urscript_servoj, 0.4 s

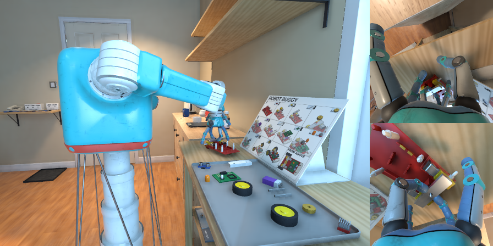R joints 82 -5 -66 47 71 -87 -31, 468 104 852, 1 0 -100, -12 99 0, 18, tips 0 -17 110, 75 0 122, 0 15 110, -75 0 122. L joints 76 49 -69 80 -93 88 62, 541 241 910, 0 0 -100, 96 28 0, 33, tips 0 23 123, 95 0 109, 0 -23 123, -100 0 105. Torso joints 429. Base. Camera 63 -761 1111, 27 95 -17, 96 -27 -1
servoj([1.4326, -0.0954, -1.1460, 0.8134, 1.2348, -1.5270, -0.5443]) # right
rq_move(219) # right
set_thumb([0.000, -0.017, 0.110]) # right
set_index([0.075, 0.000, 0.122]) # right
set_middle([0.000, 0.015, 0.110]) # right
set_ring([-0.075, 0.000, 0.122]) # right
servoj([1.3293, 0.8471, -1.2094, 1.3974, -1.6283, 1.5284, 1.0865]) # left
rq_move(189) # left
set_thumb([0.000, 0.023, 0.123]) # left
set_index([0.095, 0.000, 0.109]) # left
set_middle([0.000, -0.023, 0.123]) # left
set_ring([-0.100, 0.000, 0.105]) # left
set_torso([0.429])
set_base([0.000, 0.000, 0.0000])

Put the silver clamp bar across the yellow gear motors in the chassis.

rq_move(203) # right
set_thumb([0.000, -0.021, 0.110]) # right
set_middle([0.000, 0.020, 0.110]) # right
set_index([0.098, 0.000, 0.106]) # left
set_ring([-0.100, 0.000, 0.104]) # left
set_base([0.000, 0.000, 0.0004])
